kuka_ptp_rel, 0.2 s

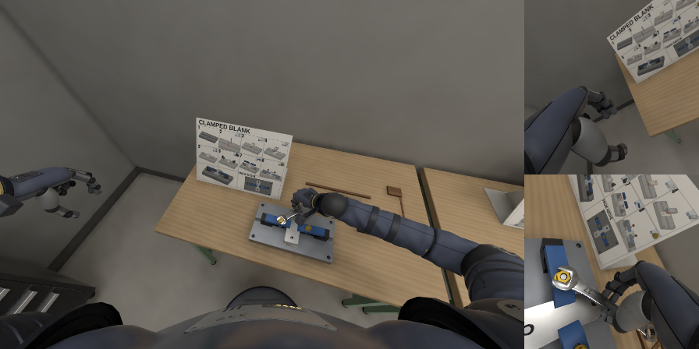R joints 27 47 -65 110 21 -51 39, 450 -151 99, 0 -2 -100, 89 46 -1, 13, tips 16 32 124, 25 60 126, 7 59 126, -10 43 56, -22 42 51. L joints 99 116 -98 132 83 -55 8, 352 430 364, 0 0 -100, -98 18 0, 49, tips 15 -15 124, 24 -78 125, 6 -79 125, -10 -40 66, -21 -39 60. Torso joints 929. Base. Camera 125 -1 772, 59 -1 -80, -1 -100 0

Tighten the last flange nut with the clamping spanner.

R: PTP_REL {A1 -0.19, A2 0.04, A3 0.12, A4 0.13, A5 -0.29, A6 -0.08, A7 0.29}
R: GRIP(0.3)
L: GRIP(49.1)
